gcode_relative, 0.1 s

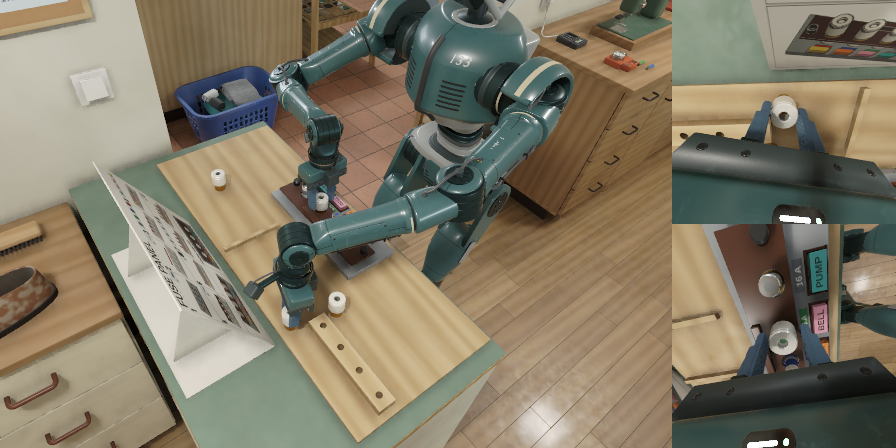R 407 -34 74, 0 0 -100, -100 -2 0, 46. L 642 190 57, 7 -2 -100, -25 -97 0, 35. Base. Camera 910 639 873, -44 -53 -73, -80 59 5

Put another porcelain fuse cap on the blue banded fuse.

T1 G91 G1 X-1.0 Y0.0 Z10.0
T2 G91 G1 X0.0 Y0.0 Z0.0 A0.0 B0.0 C0.0 S19.6
